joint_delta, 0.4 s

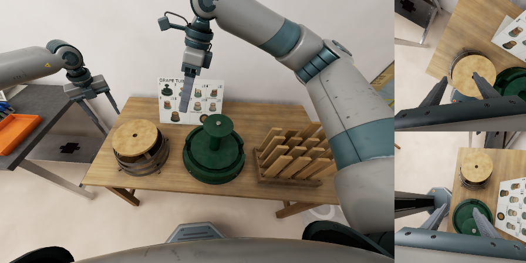R joints 89 21 -67 106 103 -99 7, 514 4 466, -11 24 -97, 98 -15 -15, 80. L joints 94 54 -97 98 -88 86 72, 620 355 319, 0 -1 -100, 47 -88 1, 80. Torso joints 788. Base. Head -5 52. Camera 131 -4 786, 62 -5 -79, -8 -100 0

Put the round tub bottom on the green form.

R475358381370363528475500 L433528488465457441884500 B500500500
